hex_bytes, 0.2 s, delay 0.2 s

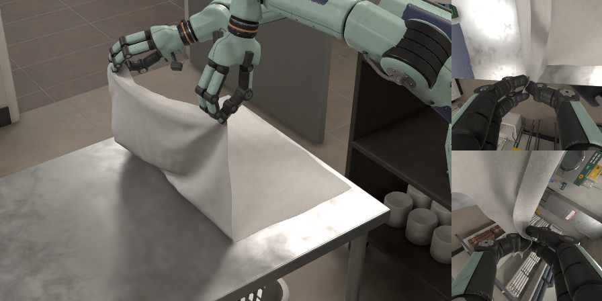R -272 887 1663, -92 39 -9, -29 -80 -53, 0, tips 0 -9 174, 15 7 173, -15 8 174. L -13 831 1340, -24 96 -17, 78 29 55, 0, tips 0 8 174, 15 -7 174, -15 -5 173. Camera 1191, 0 57 82, 100 0 0

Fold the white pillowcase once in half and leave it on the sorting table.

801801800800800800FFE800800800800800800800800800800800800800800800FFF800800800800800800800800800
